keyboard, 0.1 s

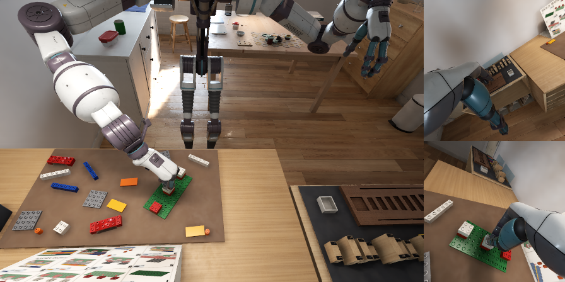R -121 667 382, 0 100 0, 88 -1 -47, 0, tips 21 50 153, 25 63 155, 9 56 80. L 552 336 720, 0 100 0, -6 0 100, 119, tips 21 13 152, 30 -130 154, 6 -130 154. Base. Camera 748, 4 74 67, 100 -6 0

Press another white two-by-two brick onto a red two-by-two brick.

R> r3 w1
